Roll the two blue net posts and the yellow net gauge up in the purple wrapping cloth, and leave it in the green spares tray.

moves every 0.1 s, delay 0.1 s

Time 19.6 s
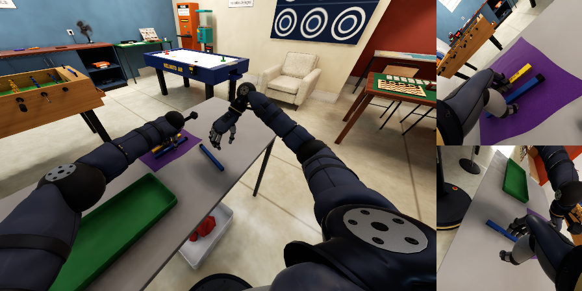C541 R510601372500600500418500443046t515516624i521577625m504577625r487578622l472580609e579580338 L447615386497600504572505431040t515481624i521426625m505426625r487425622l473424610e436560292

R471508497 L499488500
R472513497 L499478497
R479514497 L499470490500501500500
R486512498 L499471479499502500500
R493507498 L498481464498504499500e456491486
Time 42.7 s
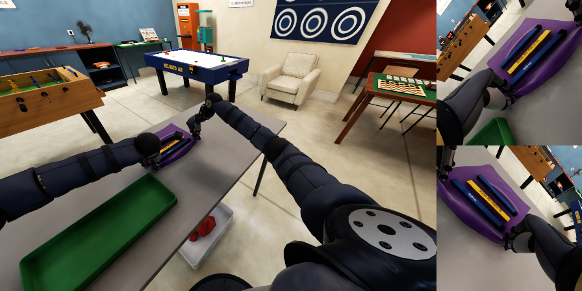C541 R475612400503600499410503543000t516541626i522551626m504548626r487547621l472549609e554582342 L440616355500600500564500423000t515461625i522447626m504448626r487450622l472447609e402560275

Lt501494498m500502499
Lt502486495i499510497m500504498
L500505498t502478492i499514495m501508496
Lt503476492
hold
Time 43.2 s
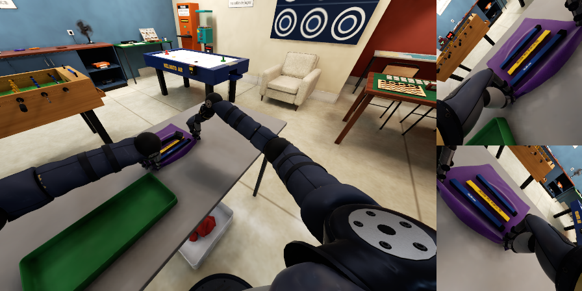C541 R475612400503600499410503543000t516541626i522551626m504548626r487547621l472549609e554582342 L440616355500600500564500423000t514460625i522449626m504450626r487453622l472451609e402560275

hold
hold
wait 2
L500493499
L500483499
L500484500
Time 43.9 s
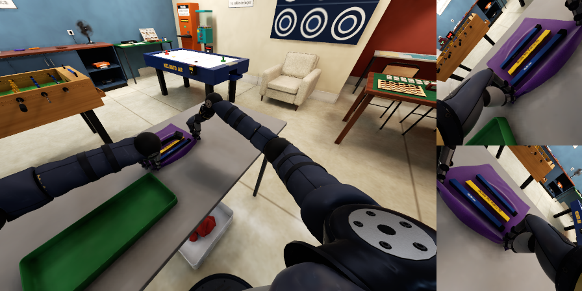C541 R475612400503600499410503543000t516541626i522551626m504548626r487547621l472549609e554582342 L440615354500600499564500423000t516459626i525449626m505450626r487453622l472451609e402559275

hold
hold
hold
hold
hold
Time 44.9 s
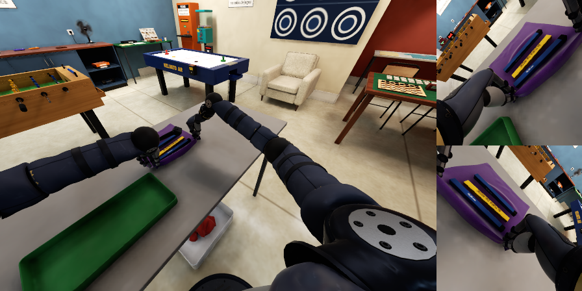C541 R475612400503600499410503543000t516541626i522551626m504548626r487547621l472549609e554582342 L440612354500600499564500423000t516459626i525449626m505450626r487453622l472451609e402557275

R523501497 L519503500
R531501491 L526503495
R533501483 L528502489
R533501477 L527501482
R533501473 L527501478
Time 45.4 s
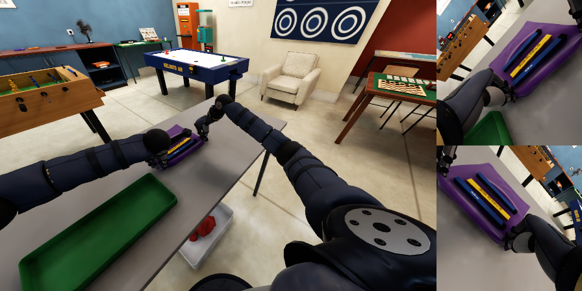C541 R487613396502600499410502543000t516541626i522551626m504548626r487547621l472549609e566585339 L449613352500600499564500423000t516459626i525449626m505450626r487453622l472451609e406557278

R533500472 L527500478
R533500473 L527500479
R528501477 L523500482
R521499483 L516499486
R507491495 L505492494
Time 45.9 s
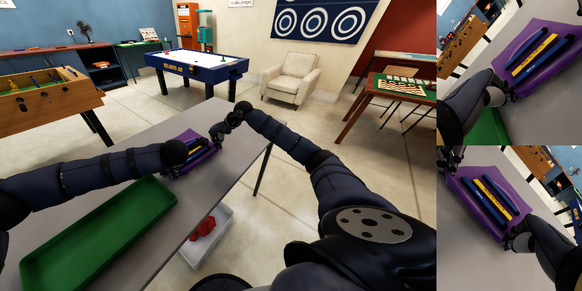C541 R504613383502600500410502543000t516541626i522551626m504548626r487547621l472549609e588586332 L463613342500600500564500423000t516459626i525449626m505450626r487453622l472451609e410558281

R494482508 L495485502
R483483517 L486485510
R477489521 L482488514
R476495523 L481493515
R476498522 L480498516
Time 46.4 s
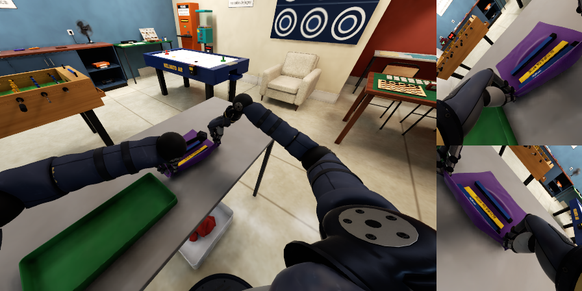C541 R500607387502600499410503543000t516541626i522551626m504548626r487547621l472549609e582584335 L461607344500600499564500423000t516459626i525449626m505450626r487453622l472451609e409554281

R478502520e483498505 L482502515e494505496
R479506518e476496508 L483506514
R481509518 L484509512
R481510517 L485511512
R483510516 L487511511
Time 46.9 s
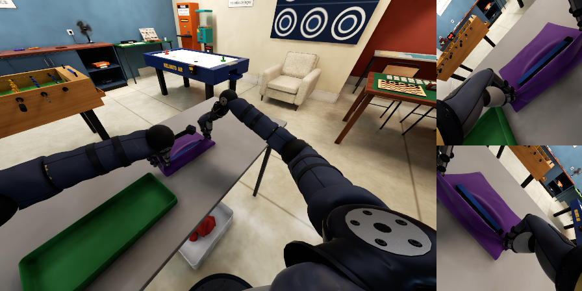C541 R488609398503600498410503543000t516541626i522551626m504548626r487547621l472549609e567582340 L452608351500600499564499423000t516459626i525449626m505450626r487453622l472451609e406556279

R485508514 L489509509
R491505508 L493505505
hold
Lm500508496
hold
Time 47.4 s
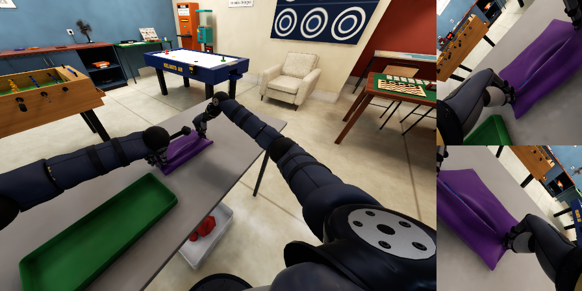C541 R482612403503600498410503543000t516541626i522551626m504548626r487547621l472549609e558582342 L447612355500600499564499423000t516459626i525449626m505450626r487453622l472451609e406557278

hold
hold
Rt501521492 Lm501506497
Rt500511495i498496498m500502498r500507501l498506501 Lt500488496i496506498m500499499r499494501l499494501
Rt500493499i499513501m500511499r500514501l498516502 Lt499507499i498492500m500485500r500486501l498485502
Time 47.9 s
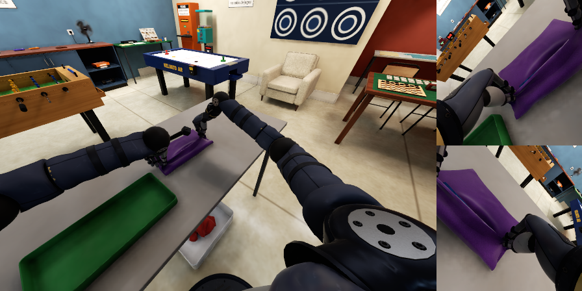C541 R482612403503600499410503543000t516541626i522551626m504548626r487547621l472549609e558582342 L447612355500600499564500423000t516459626i525449626m504451626r487452622l472451609e406557278

Rt499480499i499521500m500522501r499522501l500522501 Lt499521499i498483500m500480500r499478500l499478501
Rt500477499i500517498m500524500r500521500l502521499 Lt500524499i499478499m501478500r500477500l501479499
Ri500514498m500515499r501513499 Lt500518499i498482499m501486499r501486499
Rt500493500m500507499r501507499l501507499 Lt500507499i498492499r501493499l502493499
hold
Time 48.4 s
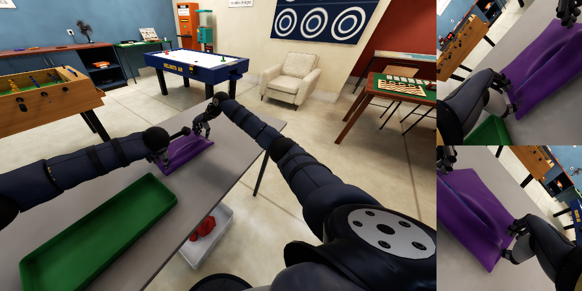C541 R482612403503600499410503543038t515519624i521572625m504573625r487573622l472575609e559582342 L447612355500600499564500423039t515480624i521426625m504427625r487426622l472425609e406557278

hold
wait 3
R499498501 L499499501
R494492506 L491492508500501500500
R488487513500501501500 L482486517500503500500
R481489520501502501500 L474489526500506499500
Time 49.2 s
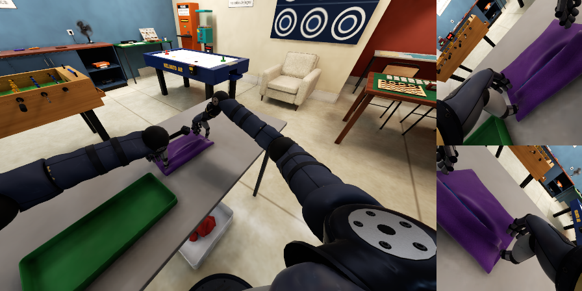C541 R481611404502600499410503543041t515519625i521575625m504574625r487575621l472577609e557581342 L445611357500600499563500423041t515481624i521426625m504426625r487425621l473423609e406557278

R478495525501503502500 L470497531500508499500
R480504523 L471505528501507500500
R485510517501501501500 L478510522501504500500
R492508508 L488508512
L497503504501501500500
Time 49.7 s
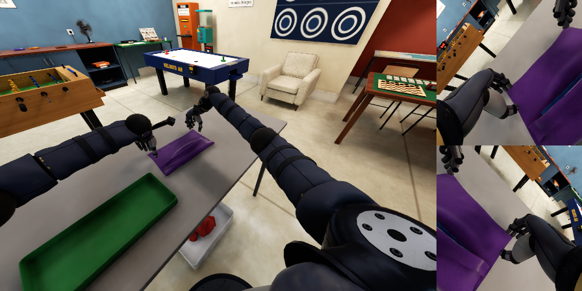C541 R471610415500600499411500546041t515519625i521575625m504574625r487575621l472577609e540573343 L432610370500600499555499416041t515481624i521426625m504426625r487425621l473423609e406556278

hold
L500500499
R499501500 L500501500
R500505500 L501505500
R500509499 L503509500
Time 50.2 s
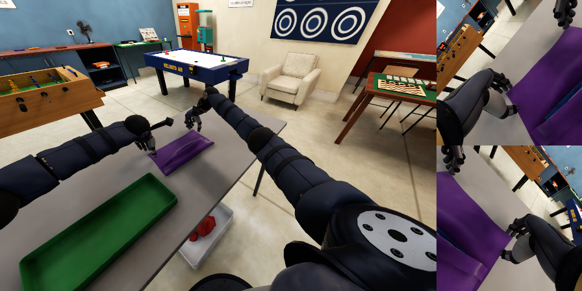C541 R471611415500600500411500546041t515519625i521575625m504574625r487575621l472577609e539573343 L431611371500600500554500416041t515481624i521426625m504426625r487425621l473423609e406557278

R501511499 L502511500
R500511499 L501511500
R500509500 L500509500
R499506500 L500507500
R500503500
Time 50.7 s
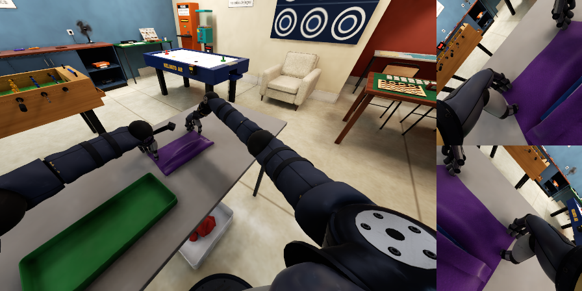C541 R471616415500600500411500546041t515519625i521575625m504574625r487575621l472577609e539575343 L431616371500600500554500416041t515481624i521426625m504426625r487425621l473423609e407560279

hold
R500503500
Li501500501m499500501
Rt501501500
hold
Li501499500
R500504501 L500504500
R500505501 L500505500
Lm500499500
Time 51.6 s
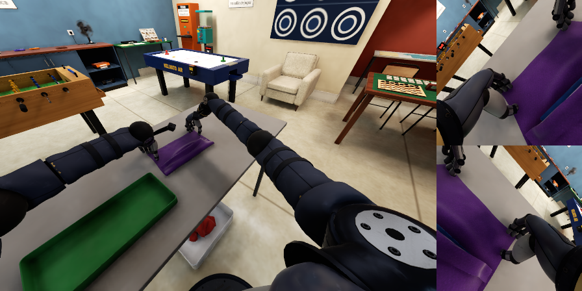C541 R470617415500600500411500546040t515519624i521575625m504574625r487575621l472577609e539576343 L431617372500600501554501416040t515481624i521426626m504426625r487425621l473423609e407560279

Li500499500
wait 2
Rt501505500i500496500m500495500r500495500l500496500 Lt500496500i500505500m500505500r500505500l500505500
L499505500
R500506501t500505500m500495500l500496500 Lt500496500i500505500r500505500
Rt500505500i500497500m500495500r500496500l500495500 Lt500496500i500505500m500505500r500505500l500505500
Ri500497501m500495500r500496500l500495500 L500506500i500505500m500505500r500505500l500505500
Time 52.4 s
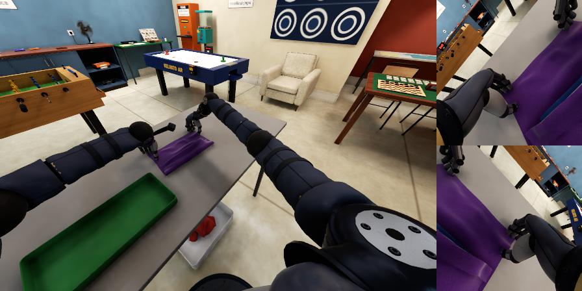C541 R470617415500600500411500546033t515522624i521571625m504569625r487570621l472573609e538575343 L431617372500600501554501416033t515478624i521430625m504430625r487430621l473428609e407560279

R500506501t500505500i500497501m500495500r500496500l500495500 Lt500496500i500505500r500505500l500505500
Rt500505500i500496500m500495500r500496500l500495500 Lt500496500i500505500m500505500r500505500l500505500
Rt501505500i500494500m500495500r500496500l500494500 Lt500496500i500505500m500505500r500505500l500505500
Rt501506500i500494500m500495500r500496500l501494500 Lt500495500i500505500r500505500l500505500
Ri500494500m500495500r500496500l501494500 Lt500495500i500505500m500505500r500505500l500505500
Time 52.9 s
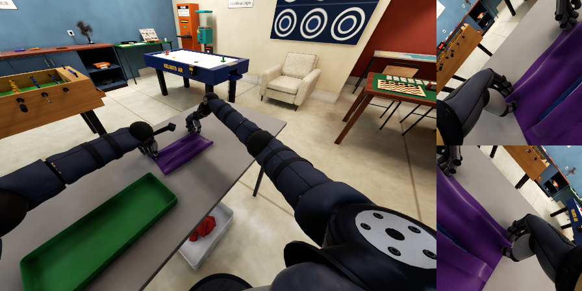C541 R470617415500600500411500546022t515526625i521565626m504561625r487563621l472564610e539576343 L431617372500600501554500416021t515474624i521438625m504438625r487438621l472436609e407560279

R500507501t500506500i500493500m500495500r500496500l500494500 Lt500495500i500505500m500505500r500505500l500505500
Rt500506500i500493500m500495500r500496500l500494500 Lt500494500i500505500m500505500r500505500l500505500
Rt500506500i500493500m500495500r500496500l500494500 Lt500494500i500506500m500505500r500505500l500505500
Rt500506500i500493500m500495500r500495500l500494500 Lt500494500i500506500m500505500r500505500l500506500
R501508502t500507500i500492499m500494500r500495500l500494500 L498506501t500493500i500506500m500505500r500505500l500506500
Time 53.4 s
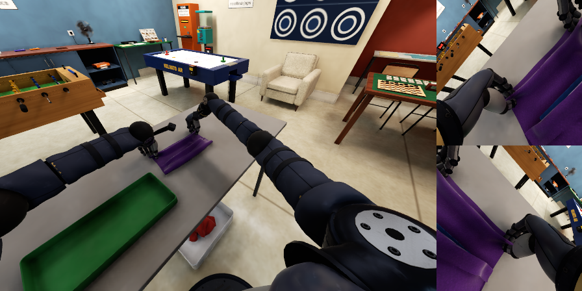C541 R470616415499600500411499546006t515534625i521556626m504554626r487557621l472555610e539576343 L432616372501600501554500416008t515468625i521445626m504445625r487446622l472444609e407560280

Rt500507500i500492498m500494500r500495500l500495500 Lt500493500i500507499m500505500r500505500l501506500
Rt500507499r500495500 Lt500493499i500506498m500505500r500505500
Rt500507498m500498499r500494500 Lt500492499m500504500
Rt501513495i499492497m500497498r500495500 Lt500491499m500503500
Rt501520493i498488496m500495497 L498507501t501493498i499501499m500501499
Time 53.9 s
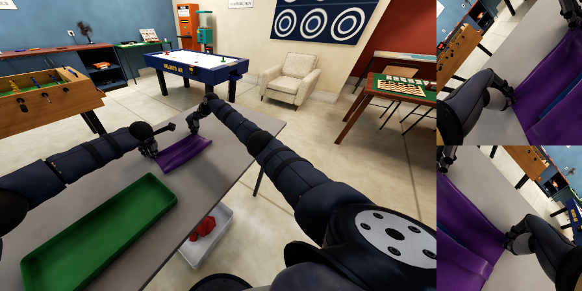C541 R470616415499600500411499546000t515538625i522551626m504548626r487549622l472549610e538576343 L431616372501600500554500416000t515464625i522451625m504452626r487453622l473451609e407560280

Rt502521492i498487495 L498507501t501486495i498506498m501504498
Lt502480492i498510496m501506497
Rt502522492 Lt502479492i499511496
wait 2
R500496502m501495498 L498495501
R500486502 L498485501
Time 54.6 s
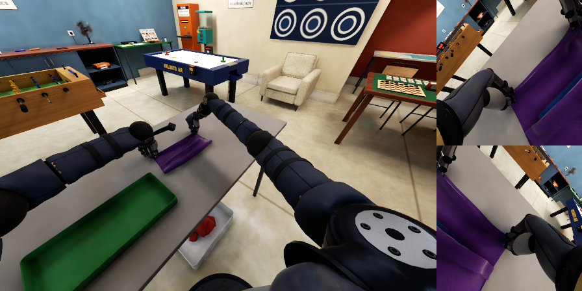C541 R470617415499600500411499546000t515539625i523550626m503547625r487547622l472549610e538576343 L431616372501600500554500416000t515462625i522451625m504453626r487453622l473451609e407560280

R500486501 L499485501
R501492499
hold
hold
hold
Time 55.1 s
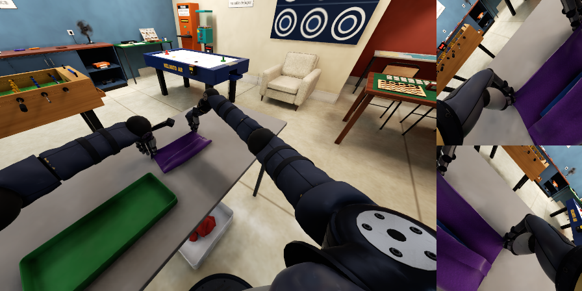C541 R471612415500600500411500546000t515539625i523550626m503547625r487547622l472549610e539574343 L431612372500600500554500416000t515462625i522451625m504453626r487453622l473451609e406557279

hold
hold
R508488493 L508489492
R517478486 L516479483
R526476479 L524476476
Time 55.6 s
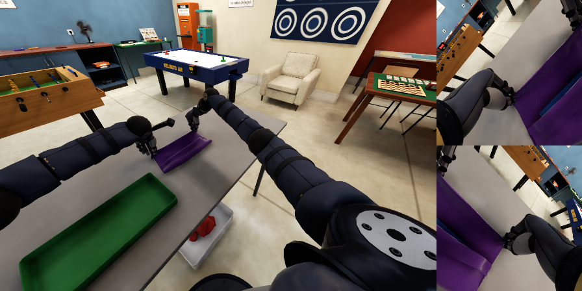C541 R472611414500600500411500546000t515539625i523550626m503547625r487547622l472549610e542574343 L433611370501600500554500416000t515462625i522451625m504453626r487453622l473451609e406556278

R531481474 L528483471499499500500
R532492473498503497500 L528493471496497499500
R531503474496505494500 L527504473494495497500
R528512477496506493500 L524513476493494496500
R524516480496505494500 L521518479494495497500
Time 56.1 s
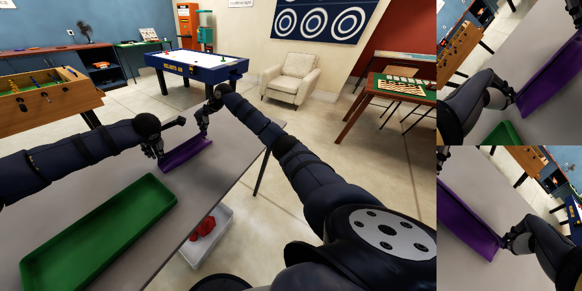C541 R486604401503600498413504549000t515539625i523550626m503547625r487547622l472549610e562580342 L447604357503600497558496418000t515462625i522450626m504453626r487453622l473451609e405552278

R520519483497503496500e524506492 L517519483496497498500
R515518488 L512519487
R509512494 L506513492
hold
hold
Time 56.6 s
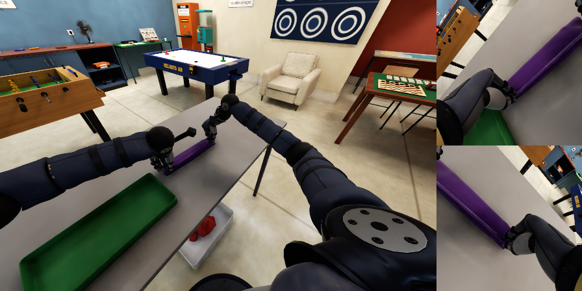C541 R495612393509599495416510553000t516539625i523550626m503547625r487547622l472549610e572584339 L456613349506599491561489422000t515462625i523450626m504453626r487453622l473451609e407556279

hold
R500500500 L500500500500500500500
hold
hold
L499500500
R500500500 L500500500
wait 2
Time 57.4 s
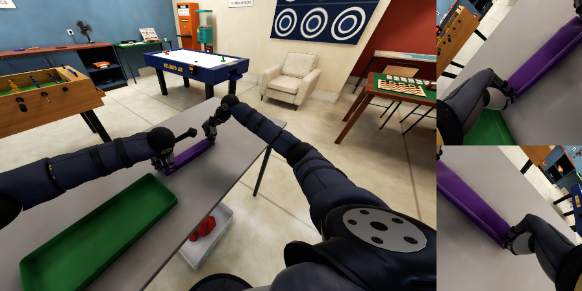C541 R495613393509599494416511553000t516539625i523550626m503547625r487547622l472549610e572584338 L456613348507599491561489422000t515462625i523450626m504453626r487453622l473451609e407556279

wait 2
Rt501518493i497490496m501498498r500502500l500502500 Lt501483494i498508497m500503498r500498500l499498500
Rt500504497i499505501m501509500r499512501l498509501 Lt501496497i499496500m500492500r499488501l498492501
Rt500488499i500516500m500518500r500522501l498522501 Lt500512499i499483500m500482500r500479501l498478501
Rt500483499i500521500m500522500r499522500l500523500 Lt500517500i500479500m500478500r499478500l500477500
Rt500481500i499519499m500517500r501515499l502515499 Lt500518500i499480498m500485499r501485499l501484499
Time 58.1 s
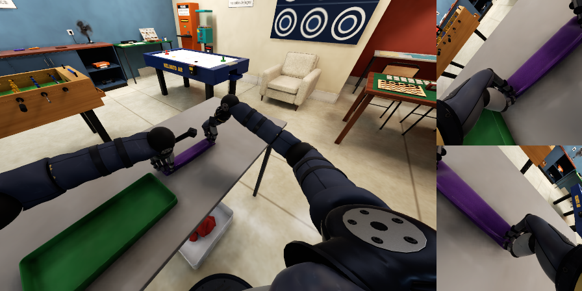C541 R495613393509599494416511553008t515535624i522558627m504559625r487562622l470563611e572584339 L456613349506599491561489422009t515465624i521442627m504441625r487438623l470437611e407557279

Rt500490500i499511499l502506499 Lt500510500i499489499m500490500l502493499
Ri499503499l501503499 Lt500503500
hold
Li500501500
hold
hold
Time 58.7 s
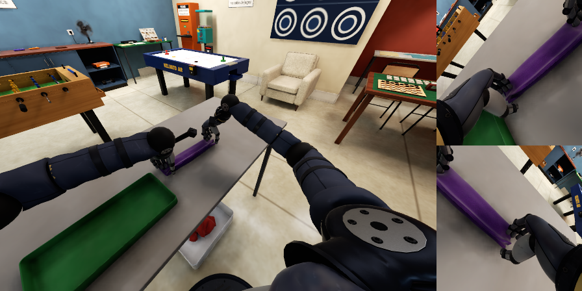C541 R495613393509599494416511553036t515521624i521572625m504572625r488573621l472575609e572584338 L456613348506599491561489422036t515479624i521428625m504427625r488427621l473425610e407557279

hold
R499495501 L498496501499500499500
R498488505499500498500 L493488504498501499500
R495485510497499495500 L488485508495501497500
R490488513494497491500 L485489511491502494500
R490493510494497491500 L487494510491503493500
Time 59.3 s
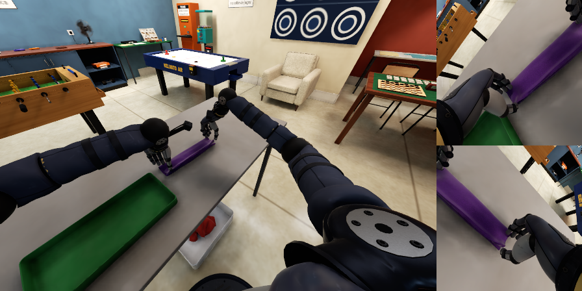C541 R494608396514599491416516551036t515521624i521572625m504572625r488573621l472575609e568581341 L452608351510598486560483422036t515479624i521428625m504427625r488427621l473425610e406555279

R494496505
R500499501500500498500
L502499499
hold
R499500500
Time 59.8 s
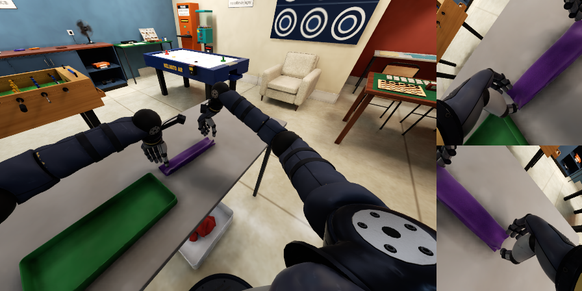C541 R492607398521597488416524549036t515521624i521572625m504572625r488573621l472575609e559576344 L450607352514597480557475422036t515479624i521428625m504427625r488427621l473425610e406554279

hold
R499500500 L499500500
hold
hold
R501512498 L502512497
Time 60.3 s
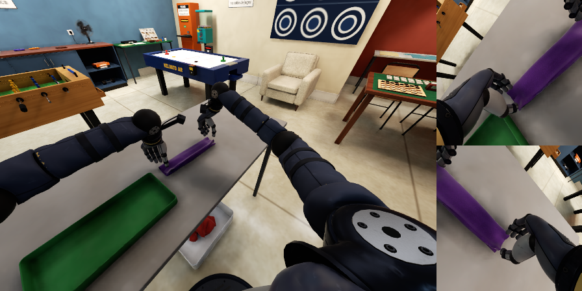C541 R492607398521597488416524549036t515521624i521572625m504572625r488573621l472575609e559576343 L450607352514597480557475422036t515479624i521428625m504427625r488427621l473425610e406554279

R504522496 L506521493501500500500
R512519489 L514518487
R520508481 L521507481
R525502477 L525502477
R525500476 L525500476
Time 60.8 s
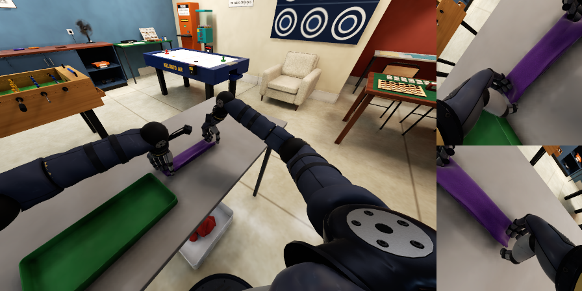C541 R498614392521597488416524549036t515521624i521572625m504572625r488573621l472575609e567581341 L457614346514597481557476421036t515479624i521428625m504427625r488427621l473425610e406557278

R523498477 L524498478
R521494479 L521494480
R515484486 L515483486
R508476493 L508476492
R503482497 L503482497
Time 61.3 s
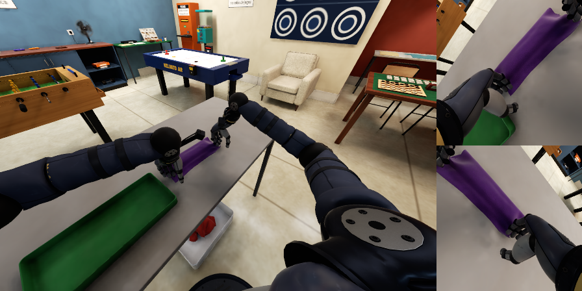C541 R508609382521597488416524549036t515521624i521572625m504572625r488573621l472575609e581582336 L467609337514597481557476421036t515479624i521428625m504427625r488427621l473425610e408556280

hold
hold
hold
hold
hold
L500499500
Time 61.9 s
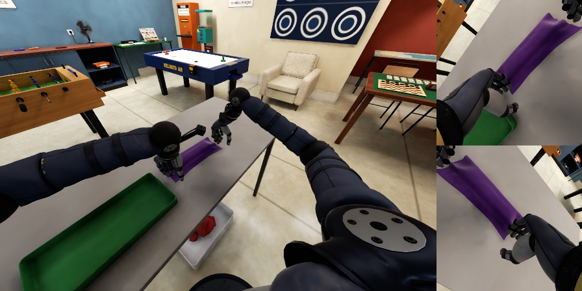C541 R509606382521597488416524549036t515521624i521572625m504572625r488573621l472575609e582581337 L468606336514597481557476421036t515479624i521428625m504427625r488427621l473425610e408553280

R500499500
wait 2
L500500499
hold
R508498502 L501499509501498501500t500509500i500491500m500492500r500491500l500491500
R521494505 L503498526504496503500t500517500i500483500m500483500r500485500l500486500
R534491509 L506498541506494506500t500519500i500481500m500482500r500483500l500485498
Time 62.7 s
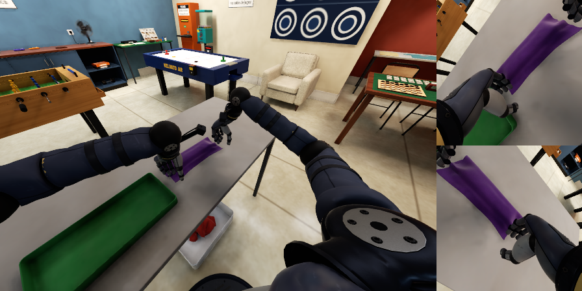C541 R510605382521597488416524549036t515521624i521572625m504572625r488573621l472575609e583580337 L468606338514597481558477422039t515480624i521426625m504426626r488426622l473423610e409553281

R541489511 L508498549507493507500r500488500
R539489510 L507498552508492507500l500495498
R532491508e518490493 L506497553509491507500r500497500
R520494505e512491496 L505499547509492507500
R509497503 L504502536507494505500
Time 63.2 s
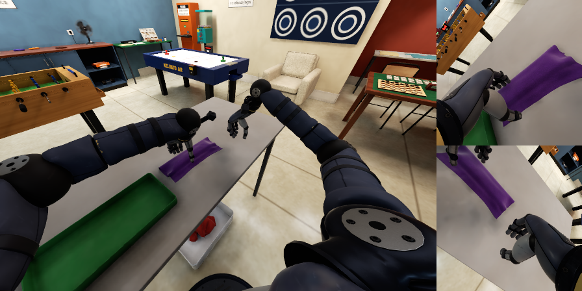C541 R529600387521597488416524549036t515521624i521572625m504572625r488573621l472575609e593576333 L470605363504600494570493429076t515499624i521408625m504408626r488408622l473410609e429551290

L502504523505497503500
L500502510
hold
R499499499
L500500500
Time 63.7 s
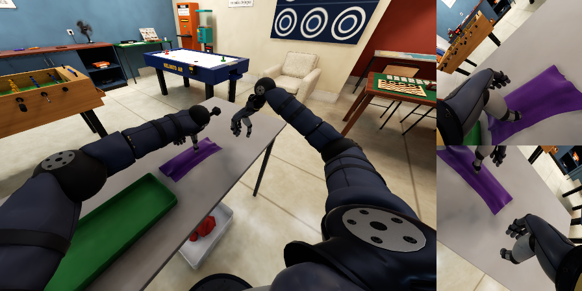C541 R531600388521597488416524549036t515521624i521572625m504572625r488573621l472575609e595574333 L471605374499600501574501432076t515499624i521408625m504408625r488407622l473409608e440552293

hold
hold
L500513500
L500525500e503521501
L500529500e503527500
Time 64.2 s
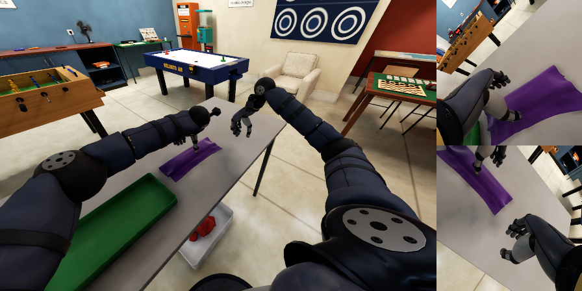C541 R531599388521597488416524549036t515521624i521572625m504572625r488573621l472575609e595574333 L471607375499600501574502432076t515499624i521408625m504408625r488407622l473409608e441553293

L500524500e503520500
L500513500
hold
hold
L500502500
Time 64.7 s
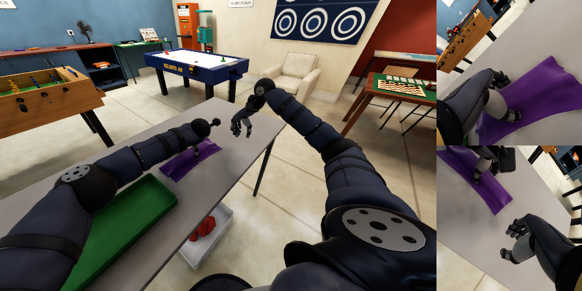C541 R531600388521597488416524549036t515521624i521572625m504572625r488573621l472575609e595574333 L471617375499600501574501432076t515499624i521408625m504408625r488407622l473409608e441561293

Lt500496500i500505500m500504500r500504500l500505501
Lt500488500i500512500m500512500r500512500l500512501
Li500512500
Lt500488500i500512500m500512500r500512500
Lt501488500i500512500m500512500r500512500l499507499
Lt501488500i500507500m500505500r500507500l500503500
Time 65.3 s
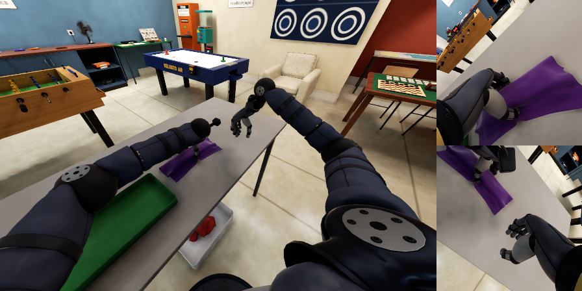C541 R531600388521597488416524549036t515521624i521572625m504572625r488573621l472575609e595574333 L472617375499600501574501432054t514490624i521422625m504421626r488421622l473421610e441561293

Lt501500500i500505500m500506500r500505500l500503500
Lt501493500i500504499m500503499r500506499l500503500
Lt502477497i500512498m500507498
Lt503461492i500519495m500510497
Lt503456489i500522494m500512496r500506499l500502500
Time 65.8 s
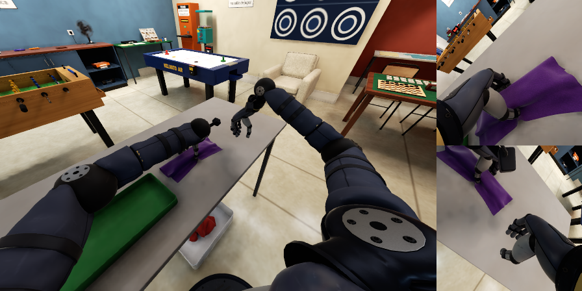C541 R531600388521597488416524549036t515521624i521572625m504572625r488573621l472575609e595574333 L471617375499600501574501432052t515492624i521425625m504425625r487426622l472428609e441561293

hold
Lt503456488i500523494m501513496l500502500
Lt503457488i499524494m501514496l500503500
Lt503456488i499524494m501514497r501506499
Lt503456487m500515496l500504500
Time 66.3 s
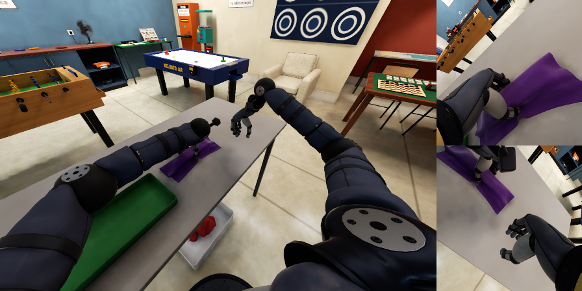C541 R531600388521597488416524549036t515521624i521572625m504572625r488573621l472575609e595574333 L471617375499600501574501432049t516490624i521425625m504425625r487427622l472429610e441561293

Lt502455487i500526493
Lt502455487m500515496
Lt501460489i500521495m500507499r500505499l501503499
Lt500477493i500512498m500504501l501503499
Lt499497500i500506500l500502500
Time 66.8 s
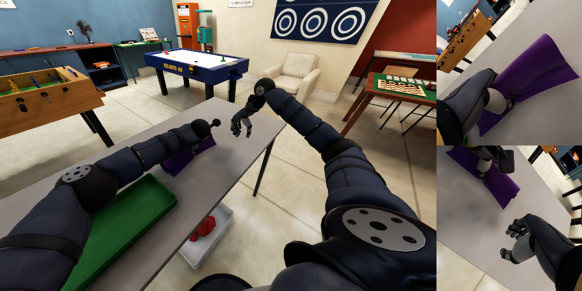C541 R531600388521597488416524549036t515521624i521572625m504572625r488573621l472575609e595574332 L471618375499600501574501432002t518459619i521443622m504440622r488433621l472431609e441562292

Lt498506503i500502501m500502501r500500501l500501500
Lt498512504i500499502m500500502r500498501
Lt498512504i500498502m500500502
Lm500500501r499500500
Li500500501m500501501
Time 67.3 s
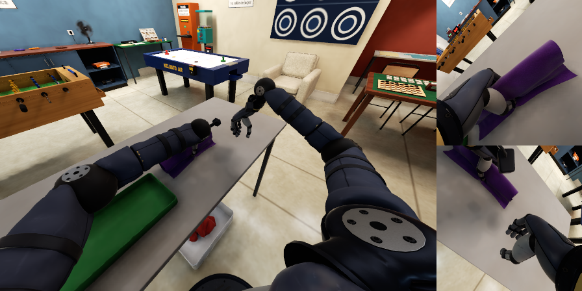C541 R531600388521597488416524549036t515521624i521572625m504572625r488573621l472575609e595574333 L471617375499600501574502432012t515469623i521442625m504441625r488432622l473433609e441561293

Lt500502501
Lm500502500
Li500502499r501500500
Lt499500500
Li500502500
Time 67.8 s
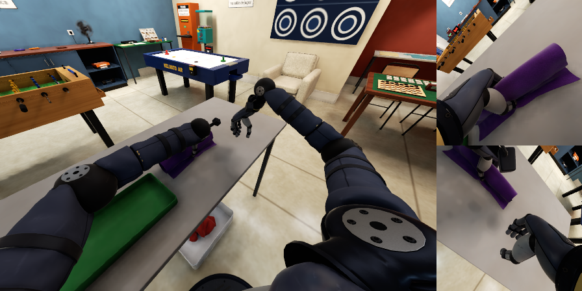C541 R531600388521597488416524549036t515521624i521572625m504572625r488573621l472575609e595574333 L471617375499600501574502432013t515471624i521443625m504442626r487433622l473433609e441561293

hold
hold
Lm500502499
hold
hold
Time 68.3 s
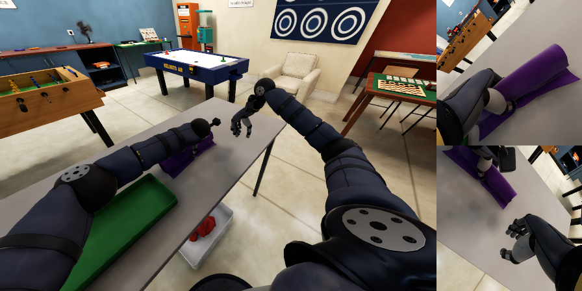C541 R531600388521597488416524549036t515521624i521572625m504572625r488573621l472575609e595574333 L471617375499600501574502432013t515471624i521443626m504443625r488433622l473433609e441561293

hold
hold
hold
hold
hold
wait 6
